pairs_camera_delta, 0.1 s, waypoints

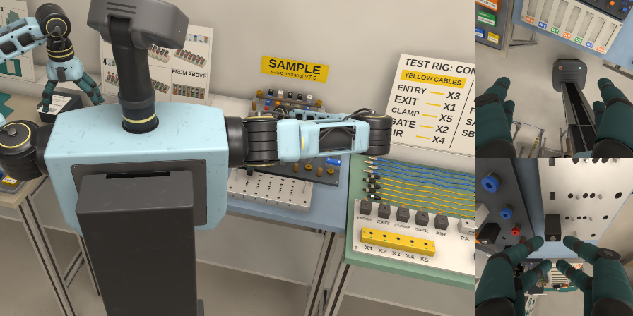R 29 6 1388, -52 56 64, -23 63 -74, 24, tips 18 -21 130, 19 20 130, -19 10 128, -19 -10 128. L -426 -143 1127, -4 75 66, 99 -4 11, 112, tips 19 66 131, 19 -66 131, -19 -66 131, -19 66 131. Base. Camera 992, 4 -75 -66

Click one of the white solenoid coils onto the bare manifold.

R: position x=+12 y=-43 z=+4 rotation rx=+0.0 ry=+0.3 rz=+0.5 grip=+4 thumb thumb_x=+0 thumb_y=-2 thumb_z=+1 index index_x=+0 index_y=+3 index_z=+1 middle middle_x=+0 middle_y=+12 middle_z=+3 ring ring_x=+0 ring_y=-13 ring_z=+3 | L: position x=+0 y=+0 z=-1 rotation rx=+0.1 ry=+0.0 rz=+0.0 | base forward=+0 left=+0 turn_left=+0.0
